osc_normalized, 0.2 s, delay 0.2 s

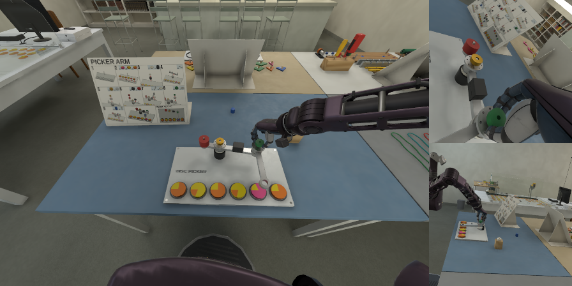R 467 -82 127, -1 -1 -100, 71 71 -1, 22, tips 12 21 104, 20 56 105, 5 56 105, -8 36 48, -18 35 43. Base. Camera 127 13 512, 62 12 -78, 19 -98 0

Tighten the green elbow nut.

[0.000, 0.000, 0.000, 0.004, -0.003, -0.523, 0.83, 0.000, 0.000, 0.000, 0.000, 0.000, 0.000, 0.000, 0.000, 0.000, 0.000, 0.000, 0.000, 0.000, 0.000, 0.000, 0.000, 0.000, 0.000]
